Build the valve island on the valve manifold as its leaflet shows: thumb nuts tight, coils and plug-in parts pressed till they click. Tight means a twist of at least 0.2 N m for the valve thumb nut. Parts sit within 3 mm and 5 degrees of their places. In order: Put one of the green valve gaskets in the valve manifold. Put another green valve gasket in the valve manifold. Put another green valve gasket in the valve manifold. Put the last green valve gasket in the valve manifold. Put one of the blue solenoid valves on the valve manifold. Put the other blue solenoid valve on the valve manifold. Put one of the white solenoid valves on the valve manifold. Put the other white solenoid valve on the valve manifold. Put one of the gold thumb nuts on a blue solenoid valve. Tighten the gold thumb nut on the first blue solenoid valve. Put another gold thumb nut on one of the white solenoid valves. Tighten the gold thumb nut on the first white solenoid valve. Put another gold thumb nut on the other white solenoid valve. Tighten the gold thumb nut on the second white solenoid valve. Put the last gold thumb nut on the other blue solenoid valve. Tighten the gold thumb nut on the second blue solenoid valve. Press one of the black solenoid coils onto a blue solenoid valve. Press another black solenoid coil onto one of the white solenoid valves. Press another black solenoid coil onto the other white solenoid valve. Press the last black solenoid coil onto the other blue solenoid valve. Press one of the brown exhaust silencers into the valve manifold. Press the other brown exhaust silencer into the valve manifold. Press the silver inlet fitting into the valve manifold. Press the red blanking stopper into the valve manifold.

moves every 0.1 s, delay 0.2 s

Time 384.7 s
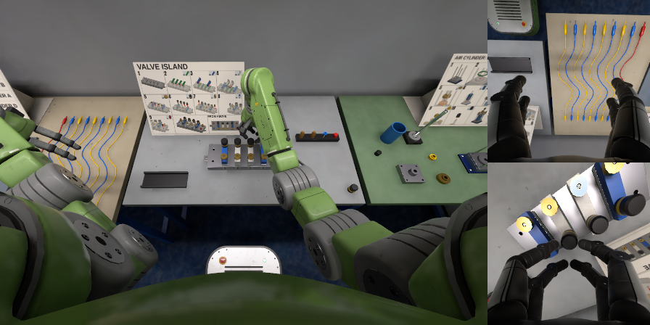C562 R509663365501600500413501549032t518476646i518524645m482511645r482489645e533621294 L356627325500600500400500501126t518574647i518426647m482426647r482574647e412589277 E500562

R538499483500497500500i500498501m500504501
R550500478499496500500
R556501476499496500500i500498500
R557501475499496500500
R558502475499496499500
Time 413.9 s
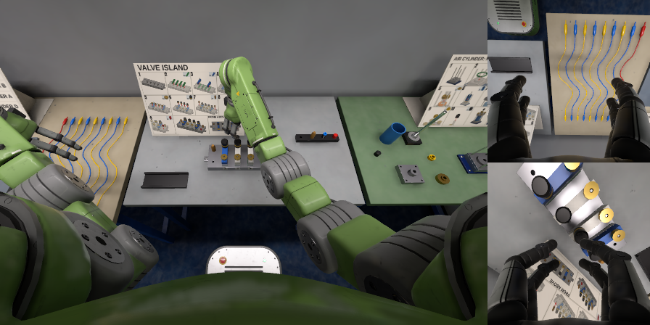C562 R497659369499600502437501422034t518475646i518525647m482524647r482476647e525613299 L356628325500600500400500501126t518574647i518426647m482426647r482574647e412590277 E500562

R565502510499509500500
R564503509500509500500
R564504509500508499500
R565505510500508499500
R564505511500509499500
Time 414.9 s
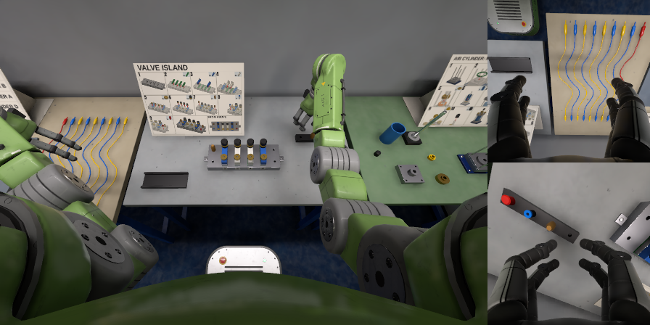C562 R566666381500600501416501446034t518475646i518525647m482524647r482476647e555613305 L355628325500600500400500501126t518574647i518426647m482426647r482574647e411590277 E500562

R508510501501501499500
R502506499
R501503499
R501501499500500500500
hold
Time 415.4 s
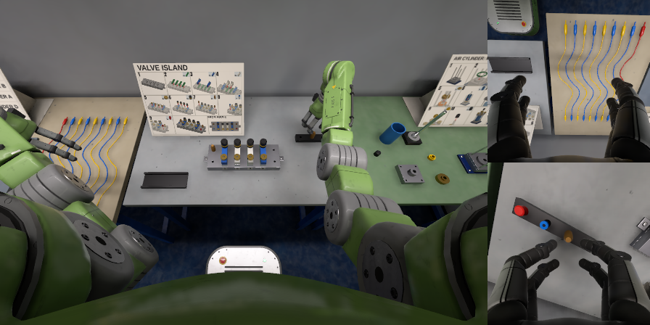C562 R574672383501600501414501450034t518475646i518525647m482524647r482476647e560613306 L355628325500600500400500501126t518574647i518426647m482426647r482574647e411590277 E500562

hold
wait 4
R500500499
hold
hold
hold
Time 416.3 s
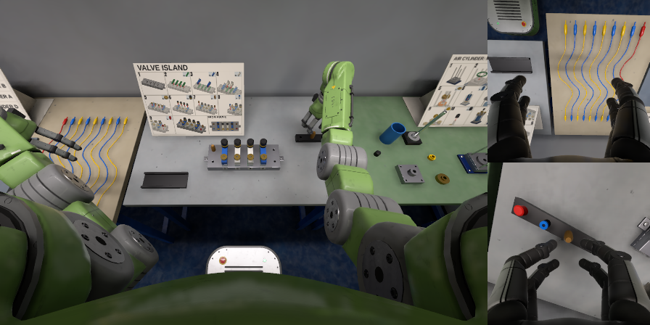C562 R574672383501600501414501450034t518475646i518525647m482524647r482476647e560613307 L355628325500600500400500501126t518574647i518426647m482426647r482574647e411590277 E500562

R500507499i500498499m500498499r500502499
R500515499t500505499i500492498m500491498r500509498
R500518499t500502500i500498500m500498500r500502500
R500518499t500504499i500495499m500495499r500505499
R501513499t500500501i500502501m500503501r500497501
R501508498
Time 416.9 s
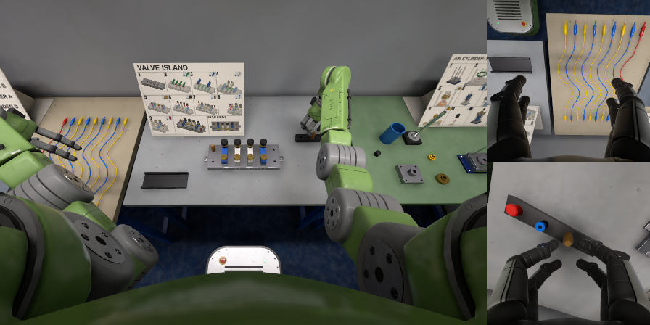C562 R573678383500600501414501450026t518478646i518520646m482519646r482481646e560614307 L355628325500600500400500501126t518574647i518426647m482426647r482574647e411590277 E500562

R501503498
R500501498
hold
hold
hold
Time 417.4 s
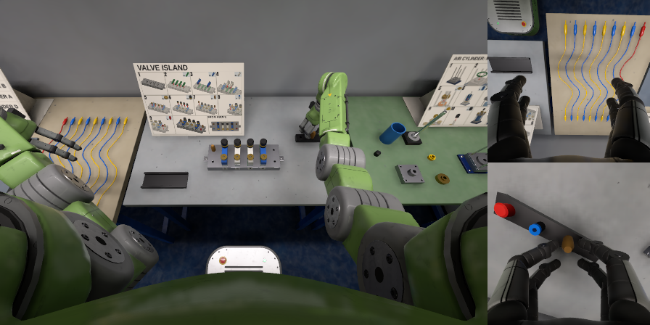C562 R573682383501600501414501450028t518478647i518522646m482522647r482478647e560615307 L355628325500600500400500501126t518574647i518426647m482426647r482574647e411590277 E500562

Rt500506500i500495500m500495500r500505500
R502500499500501500500
Rt500506500i500495500m500495500r500505500
R501499498t500506500i500495500m500495500r500505500
Rt500506500i500495500m500495500r500505500
Rt500500499i500499500m500494500r500505500
Rm500494500r500505500
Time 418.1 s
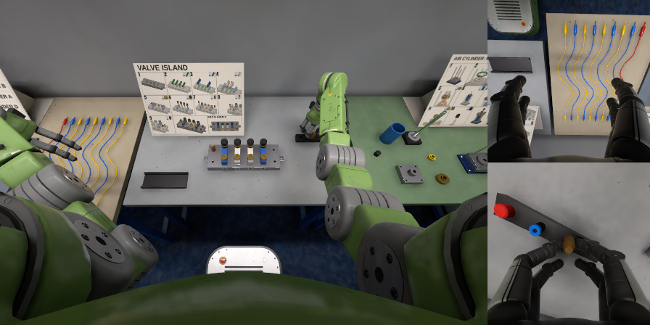C562 R573682383501600501413501450016t518485647i518517647m482516647r482484647e560615307 L355628325500600500400500501126t518574647i518426647m482426647r482574647e411590277 E500562

Ri500500499m500494500r500505500
Rm500494500r500506500
Rm500495500r500506500
Rt500503499i500494498m500495498r500505498
Rt500509497i500485495m500487493r500513493
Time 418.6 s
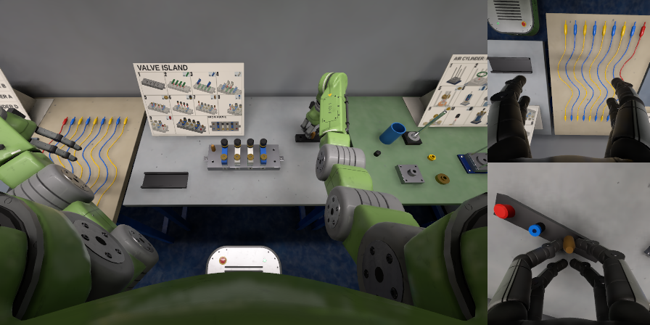C562 R573682383501600501413501450017t518485646i518517647m482508647r482491647e560615307 L355628325500600500400500501126t518574647i518426647m482426647r482574647e411590277 E500562

Rt500515493i500477490m500479487r500520487
Rt500517492i500477489m500478486r500522486
Rt500517492i500477489m500478487r500522487
Rr500522488
hold
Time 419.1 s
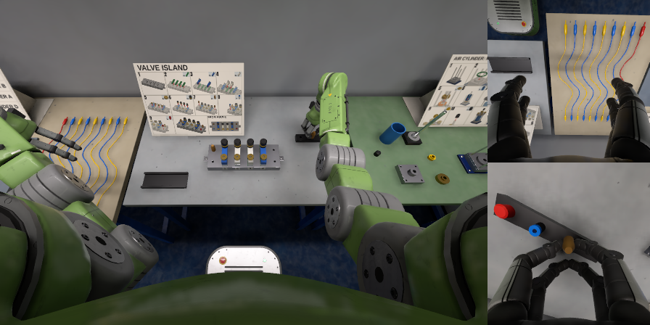C562 R573682383501600501413501450012t518486646i518514646m482505645r482494645e560615307 L355628325500600500400500501126t518574647i518426647m482426647r482574647e411590277 E500562

hold
R500492499
R500484499
R499479498500502500500
R496477496500506501500
R488480491500515501500
R478484487500526500500
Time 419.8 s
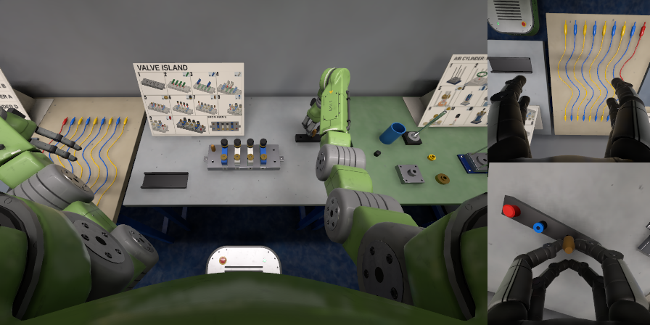C562 R573677383501600501413501451012t518487646i518514646m482505645r482494645e560614306 L355628325500600500400500501126t518574647i518426647m482426647r482574647e411590277 E500562

R468489482499538500500
R461493479499546500500
R457496477499551500500
R456499476499552501500
R460502478500548501500
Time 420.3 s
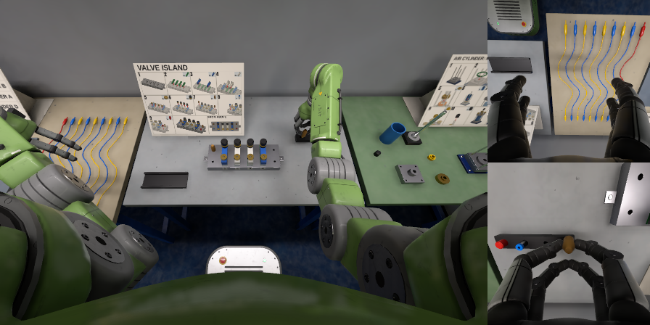C562 R559669376501600502400501505012t518487646i518514646m482505645r482494645e553620299 L355628325500600500400500501126t518574647i518426647m482426647r482574647e411590277 E500562

R465504480499543501500
R472506484499534501500
R480508488499525500500
R489509493499515501500
R496507497500506501500
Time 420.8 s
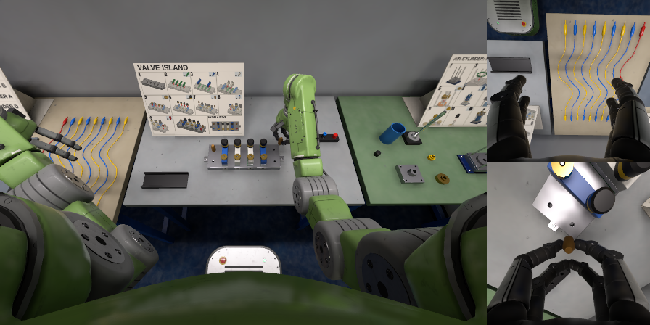C562 R539670365501600501437501578012t518487646i518514646m482505645r482494645e545628291 L355628325500600500400500501126t518574647i518426647m482426647r482574647e412590278 E500562

R499504498
R500502498
hold
R501500499
R501500499500501500500
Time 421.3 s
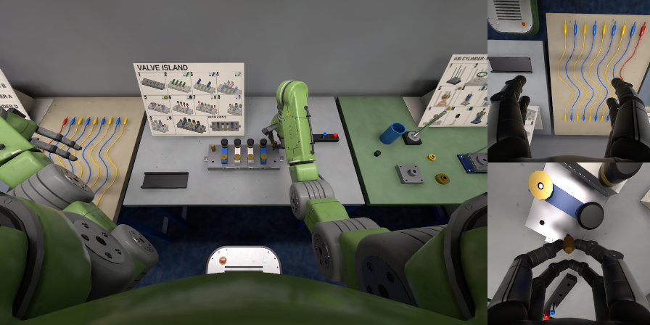C562 R535674363501600500449501586012t518487646i518514646m482505645r482494645e544630289 L355628325500600500400500501126t518574647i518426647m482426647r482574647e412590277 E500562

hold
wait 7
R502500498
R502501498
R502502498
R501502499
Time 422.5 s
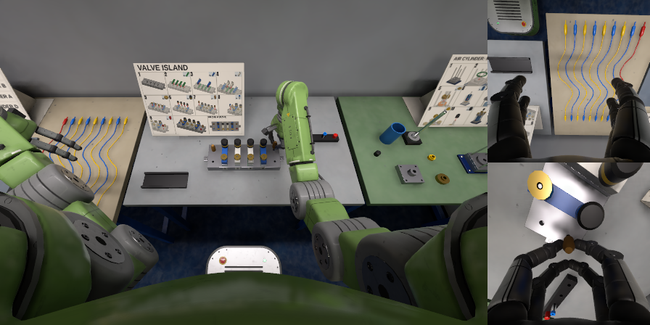C562 R535674363501600500449501586012t518487646i518514646m482505645r482494645e544630289 L355628325500600500400500501126t518574647i518426647m482426647r482574647e412590277 E500562

R501503499
R501504499
R501505499
R501504499
R501504499
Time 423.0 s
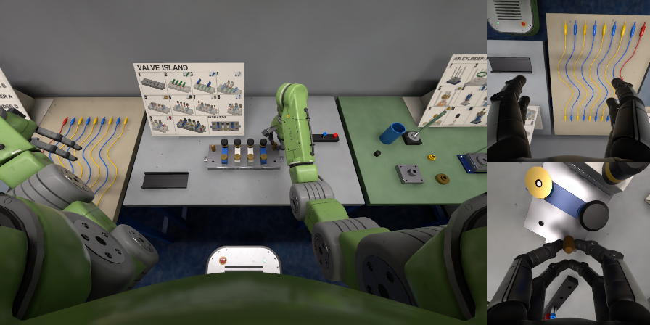C562 R536676363501600500449501586012t518487646i518514646m482505645r482494645e544630288 L355628325500600500400500501126t518574647i518426647m482426647r482574647e412590277 E500562

R501504499
R501504499
R501504498
R501504499
R501505499
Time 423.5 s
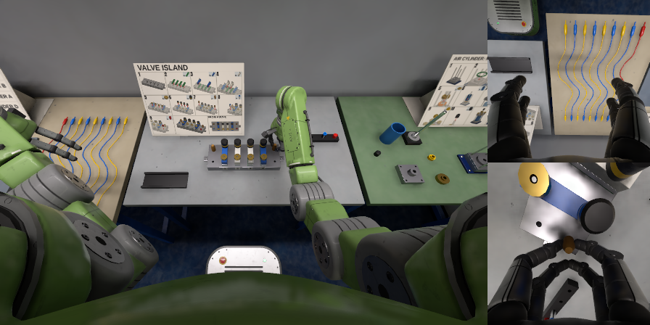C562 R536679363501600500449501586012t518487646i518514646m482505645r482494645e544631288 L355628325500600500400500501126t518574647i518426647m482426647r482574647e412590277 E500562

R501505498
R501505498
hold
R501499499
hold
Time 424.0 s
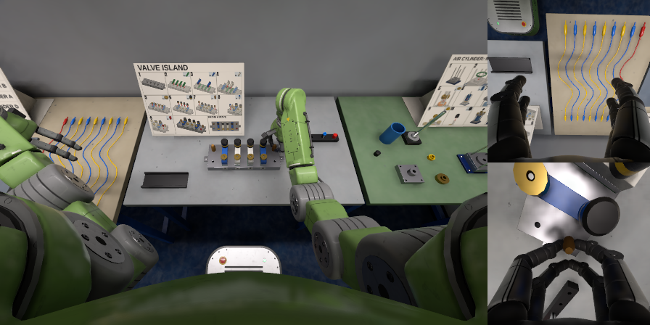C562 R536680364501600500449500586012t518487645i518514645m482505645r482494645e544631288 L355628325500600500400500501126t518574647i518426647m482426647r482574647e412590278 E500562

hold
hold
hold
hold
R501499499
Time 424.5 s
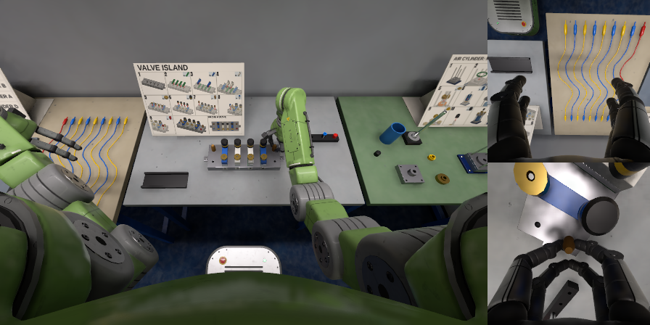C562 R536680363501600500449501586012t518487646i518514646m482505645r482494645e544631288 L355628325500600500400500501126t518574647i518426647m482426647r482574647e412590278 E500562

R500497499
hold
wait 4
R501499499
hold
hold
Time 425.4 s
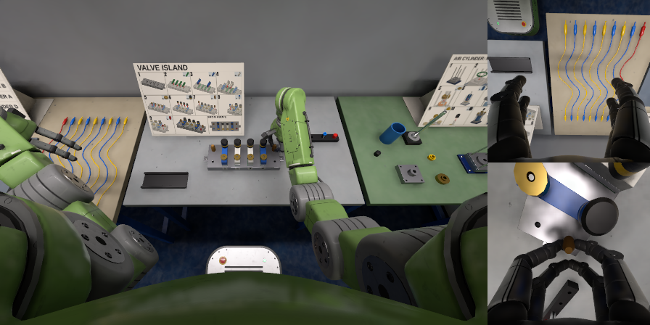C562 R536680363501600500449501586012t518487646i518514646m482505645r482494645e544631288 L355628325500600500400500501126t518574647i518426647m482426647r482574647e411590277 E500562

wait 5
Rt500512495i500484493m500484492r500516492
R500498499t500503499i500495499m500495498r500505498
Rt500499500i500501500m500501500r500499500
R501497498t500499500i500501500m500501500r500499500
R501493498t500499499i500502499m500501499r500499499
R501488499500499500500t500498499i500502499m500502499r500498499
R503484500500498500500t500494500i500506500m500508500r500492500
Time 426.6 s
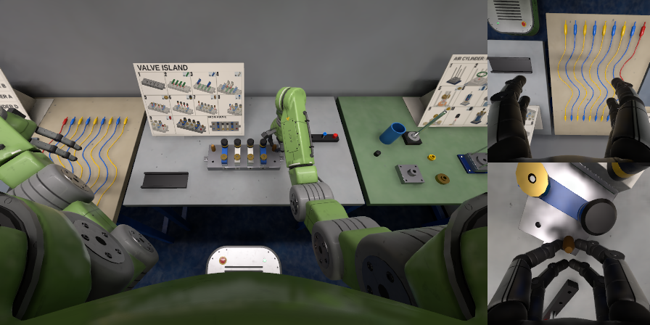C562 R535679363501600500449501586017t518484646i518517646m482507646r482492646e544631288 L355628325500600500400500501126t518574647i518426647m482426647r482574647e412590277 E500562

R507482501500495500500t500490501i500509501m500516501r500485501
R516485504500486500500t500493501i500507501m500515501r500486501
R525489508500476500500t500497501i500503501
R534492512500466500500
R541494514500458500500m500502500r500498500
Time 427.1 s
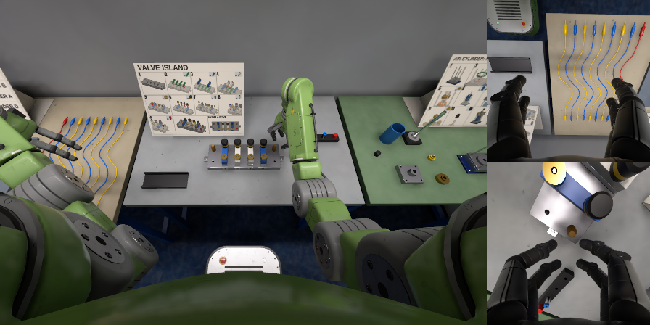C562 R540671365501600500436501577034t518475647i518525647m482522646r482478646e545629290 L355628325500600500400500501126t518574647i518426647m482426647r482574647e412590278 E500562

R545495515500453500500
R547496517500451499500
R547498516501451499500
R546499515501452500500
R542501514501456500500
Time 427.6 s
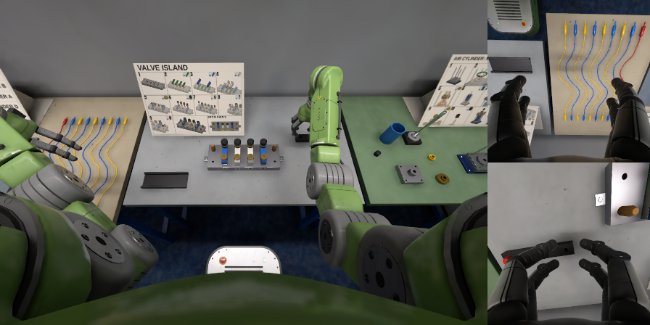C562 R563669374501600500400501505034t518475647i518525647m482525646r482475646e554621298 L355628325500600500400500501126t518574647i518426647m482426647r482574647e411590277 E500562

R537503513501461499500
R530505511501469499500
R523506508501476500500
R513506504501485500500
R506505501501493499500
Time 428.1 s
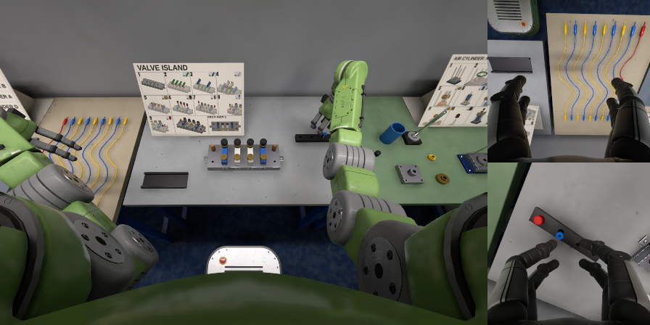C562 R583671381500600501422500437034t518475647i518525647m482525646r482475646e564612306 L355628325500600500400500501126t518574647i518426647m482426647r482574647e411590277 E500562

R502503500501497499500
R501501499
R501501499
R501501499500500500500
hold
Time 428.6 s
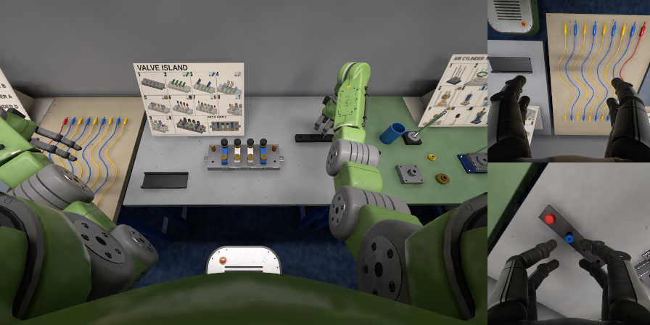C562 R586673382500600502430501429034t518475647i518525647m482525646r482475646e566611307 L355628325500600500400500501126t518574647i518426647m482426647r482574647e411590277 E500562

R500499499
hold
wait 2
R499507499t500504499i500496499m500498500r500502500
R498514499m500497500r500503500
R498518499t500509497i500488496m500489497r500511497
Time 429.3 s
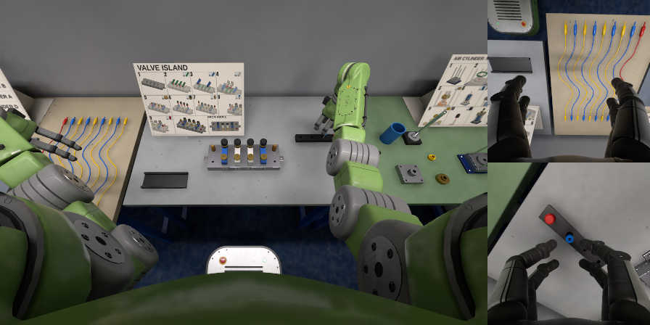C562 R586673382500600502430501429034t518475647i518525647m482525646r482475646e566611307 L355628325500600500400500501126t518574647i518426647m482426647r482574647e411590277 E500562

R499519499t500501500i500498500m500498500r500502500
R500515498t500504499i500493498m500493498r500507498
R500508498t500497502i500504502m500503502r500497502
R501503499t500498501
hold
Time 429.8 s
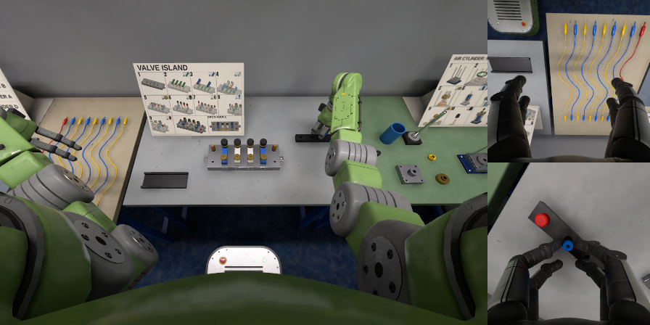C562 R585683382500600501430501429018t518482645i518516645m482517645r482483645e565612308 L355628325500600500400500501126t518574647i518426647m482426647r482574647e411590277 E500562

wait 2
Rt500505500i500495500m500494500r500505500
R501499498
Rt500505500i500495500m500494500r500506500
Rt500505500i500495500m500494500r500506500
Rt500505500i500495500m500494500r500506500
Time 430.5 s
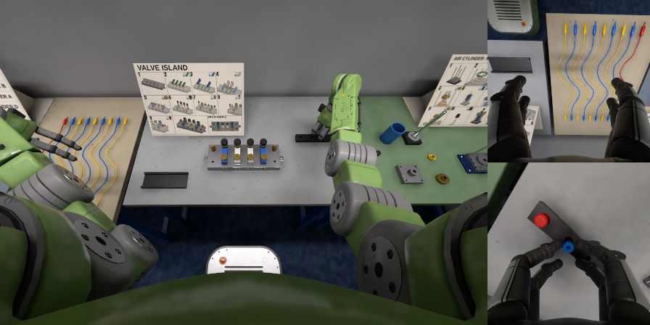C562 R585683382500600501430501429018t518483647i518517647m482516647r482483647e565612308 L355628325500600500400500501126t518574647i518426647m482426647r482574647e411590277 E500562

Rt501500500i500499500m500494500r500506500
Rt500499500m500494500r500506500
Rm500494499r500506499
Rt500506498i500493497m500495497r500505497
Rt500512495i500483493m500487493r500513493
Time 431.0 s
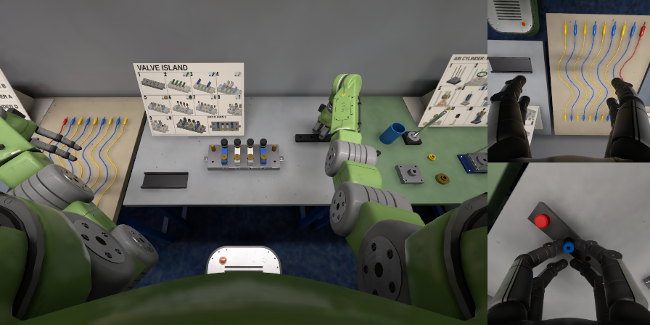C562 R585683382500600501430501429014t519485647i518515647m482508647r482491647e565612308 L355628325500600500400500501126t518574647i518426647m482426647r482574647e411590277 E500562

Rt500517492i500476488m500479487r500521488
Rt500518492i500474488m500478488r500522488
Rt500517492i500475488m500479488r500521488
hold
hold
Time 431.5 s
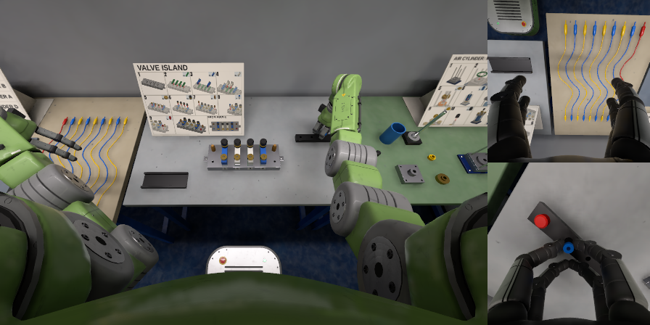C562 R585683382500600501430501429009t518488646i518513646m482505645r482495645e565612308 L355628325500600500400500501126t518574647i518426647m482426647r482574647e411590277 E500562

R501491499
R500483499
R498476497500499500500
R492473493500497500500
R481473487500494500500
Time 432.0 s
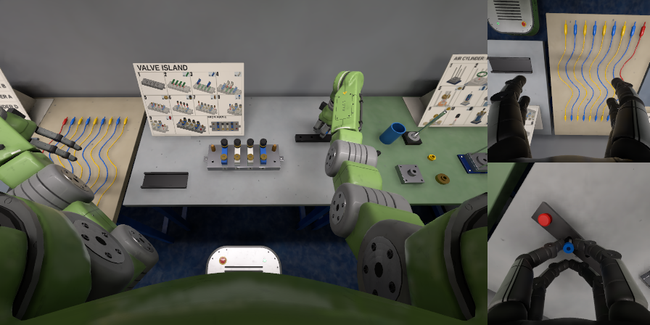C562 R585680382500600502430501429009t519488646i518513646m482505645r482495645e565612307 L355628325500600500400500501126t518574647i518426647m482426647r482574647e411590277 E500562

R469476480499489500500
R457480473499485500500
R447483470499483500500
R443487470499482500500
R441490471499481501500
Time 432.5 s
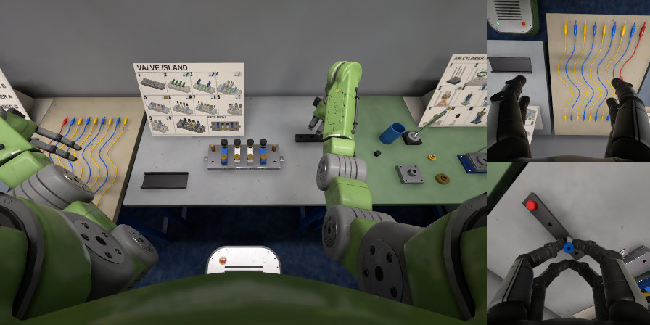C562 R572666374500600503441502419009t518488646i518513646m482505645r482495645e558617299 L355627325500600500400500501126t518574647i518426647m482426647r482574647e411590277 E500562

R441493473498480501500
R441494475498480500500
R440495477499480500500
R439496478499480501500
R439497480499481501500
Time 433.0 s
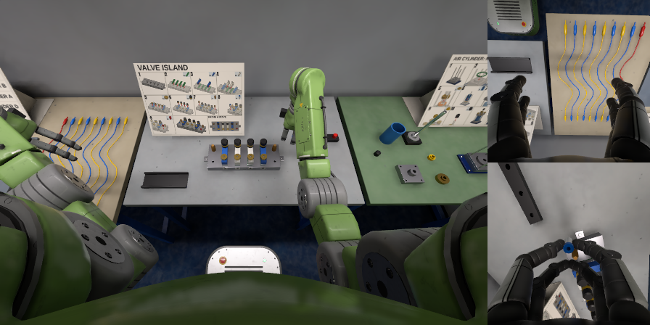C562 R540661360500600502473502404009t519488646i518513646m482505645r482495645e545620286 L355628325500600500400500501126t518574647i518426647m482426647r482574647e412590278 E500562

R438498482499481501500
R437499484499481501500
R437499485500480501500
R437498487500480501500
R439498489500481501500
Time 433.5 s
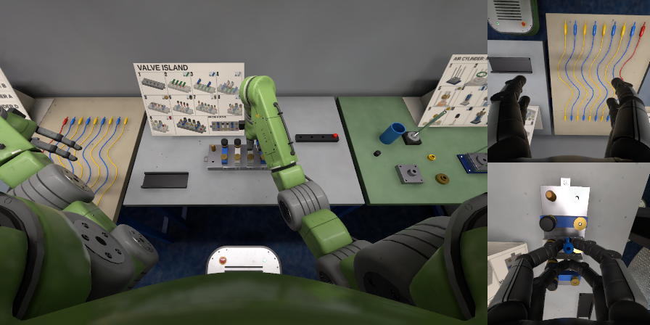C562 R505660351500600501510501400009t519488646i518513646m482505645r482495645e533619282 L355628325500600500400500501126t518574647i518426647m482426647r482574647e412590278 E500562

R444498492500484501500
R452501494500486501500
R463509496500488501500
R474517498501491501500
R484526499501495501500
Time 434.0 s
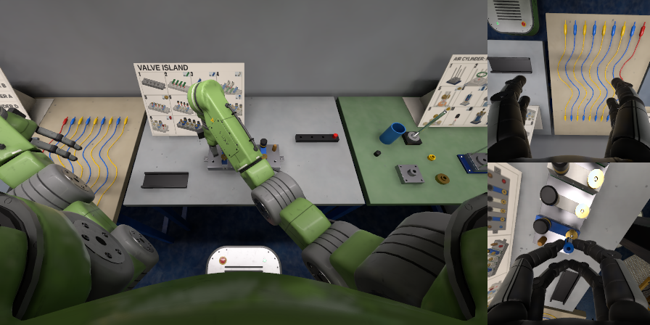C562 R474660346500600500541500409009t519488646i518513646m482505645r482495645e518615286 L356628325500600500400500501126t518574647i518426647m482426647r482574647e412590278 E500562

R492531499
R497525499501499501500
R500514499
R501506500
R502504499t500512495i500482492m500486493r500514493
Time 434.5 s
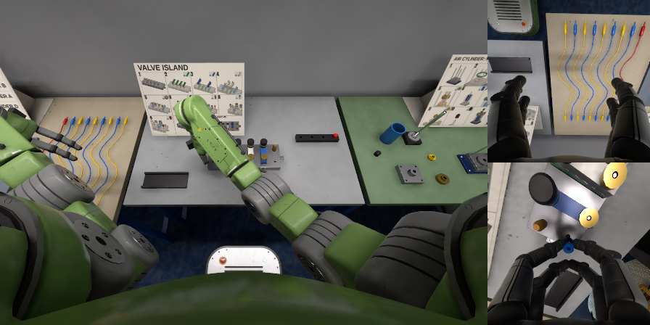C562 R465673345500600500550500413009t519488646i518513646m482505645r482495645e514618286 L356628325500600500400500501126t518574647i518426647m482426647r482574647e412590277 E500562

R502501499500500501500t500507497i500489495m500492496r500508496
R501500499
Rt500508497
Ri501488496
hold
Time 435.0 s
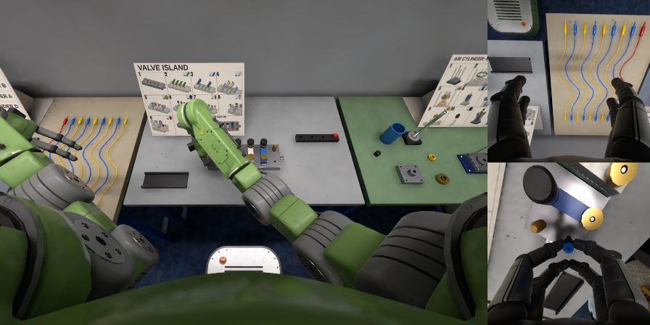C562 R465675345499600500550501414010t519487646i518513646m482506645r482494645e514619286 L356628325500600500400500501126t518574647i518426647m482426647r482574647e412590278 E500562

hold
hold
hold
R502499499
hold
hold
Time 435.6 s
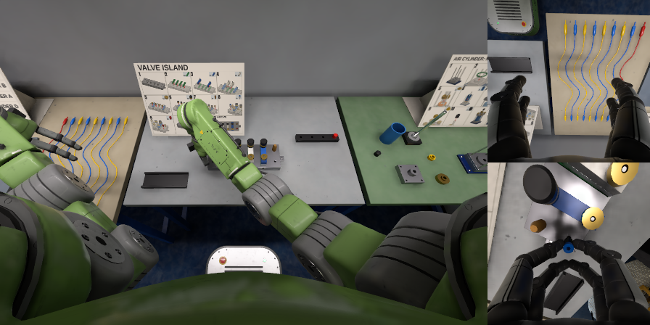C562 R465675345499600500550501414010t519487647i518513647m482506645r482494645e514619286 L356628325500600500400500501126t518574647i518426647m482426647r482574647e412590278 E500562

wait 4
R501500499
R500500498
R500501498
R500502498
R501503499
R501503499
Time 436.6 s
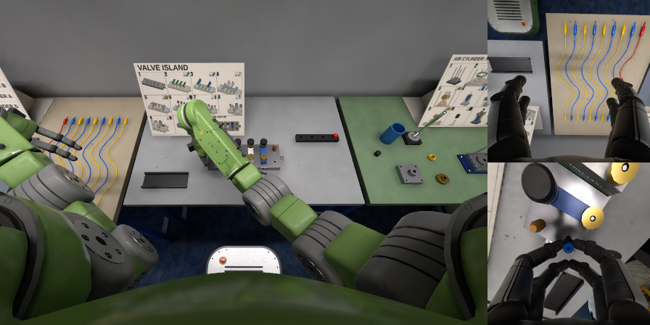C562 R465676345499600500550501414010t519487647i518513647m482506645r482494645e514619286 L356628325500600500400500501126t518574647i518426647m482426647r482574647e412590277 E500562

R501503499
R501504499
R501504499
R501504499
R501504499
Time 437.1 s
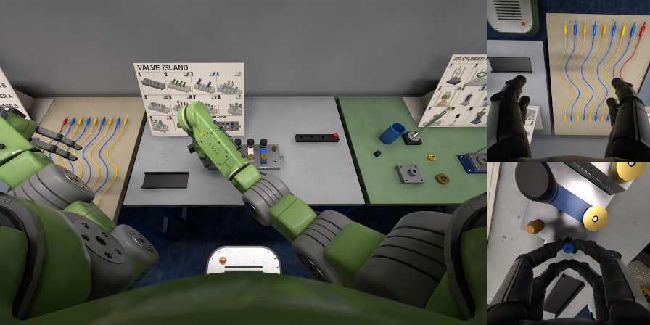C562 R464678345499600500550501414010t519487647i518513647m482506645r482494645e514620286 L356628325500600500400500501126t518574647i518426647m482426647r482574647e412590278 E500562

R501504499
R501504499
R501504498
R501504499
R502505499t500510496i501485494m500489495r500511495
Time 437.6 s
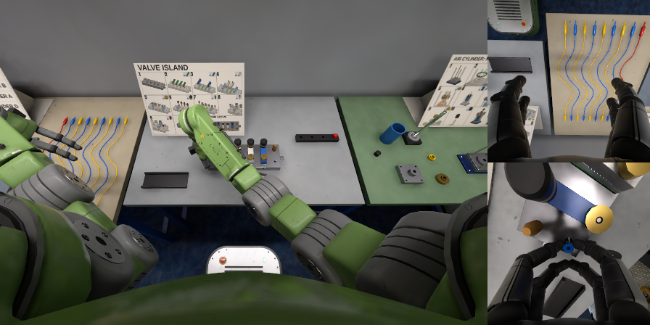C562 R464681345499600500550501414010t518487647i518513647m482506645r482494645e514621286 L356628325500600500400500501126t518574647i518426647m482426647r482574647e412590278 E500562

R502505499t500511495i501483492m500486493r500513493
R502505499t500513495i501480491m500484492r500516492
R501499499t500514494i501478490m500482490r500518491
Rt500514494i501477490m500481490r500519490
Rt500515493i501477489
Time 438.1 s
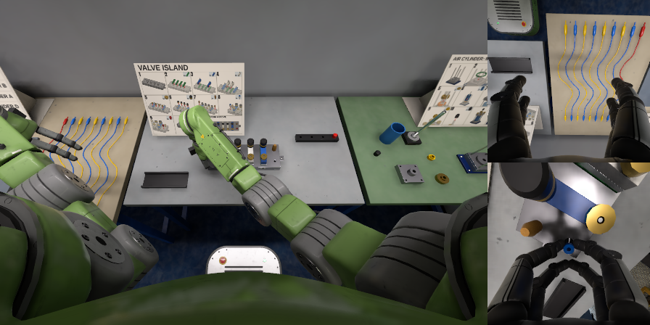C562 R464681346499600501550502413009t519488646i518513646m482505645r482494645e514621286 L356628325500600500400500501126t518574647i518426647m482426647r482574647e412590278 E500562

Ri501477489
hold
hold
R502498499t500510496i501483493m500486494r500513494
R502497499t500507497i501488495m500492496r500508496
